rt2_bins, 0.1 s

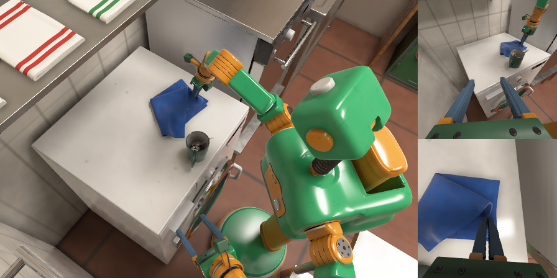R 249 -481 886, 16 -20 -97, -84 -55 -3, 4. L 366 49 1054, 30 -80 -53, -94 -35 -1, 60. Camera 424 212 1837, -17 -45 -88, -97 21 8

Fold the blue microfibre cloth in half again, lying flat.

0 128 128 124 126 130 128 252 128 128 128 128 128 128 65
